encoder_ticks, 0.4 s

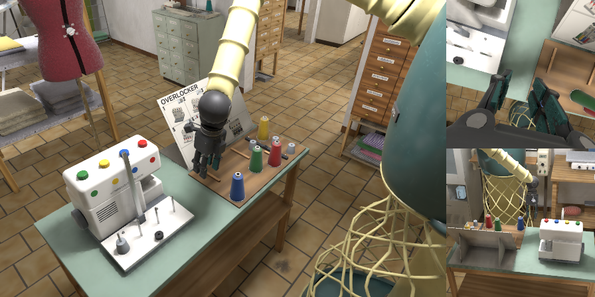R joints 115 9 44 109 -88 -48 117, 669 43 179, 17 -7 -98, -42 -91 -1, 43. Torso joints 780. Camera 402 704 794, 24 -76 -61, -95 -30 0
3353,2152,2547,3287,1051,1501,3380,43,780

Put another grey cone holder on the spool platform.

3389,2228,2483,3414,953,1533,3447,43,780
